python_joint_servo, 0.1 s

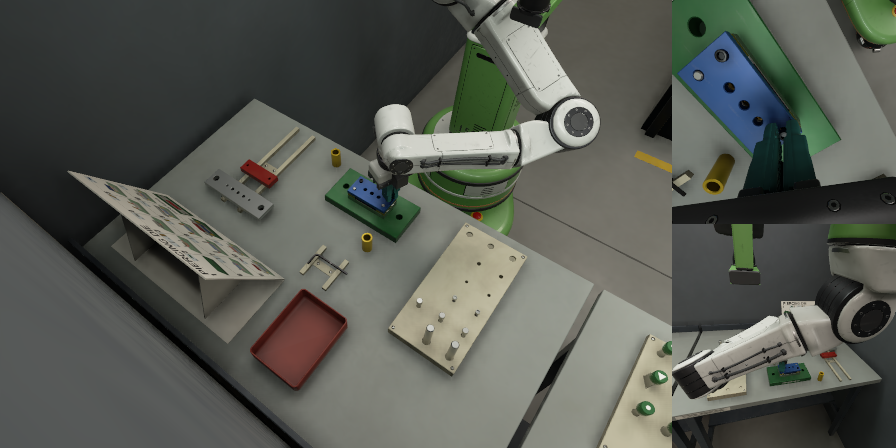R joints -85 61 111 129 -55 -94 -114, 587 44 76, 0 0 -100, -91 41 0, 8. Torso joints 531. Base. Camera 1148 389 993, -39 -37 -85, -61 79 -6
arm.servo_j([-1.484, 1.063, 1.933, 2.255, -0.960, -1.635, -1.988])
arm.gripper.move(0.008)
torso.move(0.531)
base.move(0.000, 0.000, 0.000)

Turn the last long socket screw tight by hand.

arm.servo_j([-1.411, 1.181, 1.978, 2.249, -1.018, -1.521, -1.607])
arm.gripper.move(0.000)
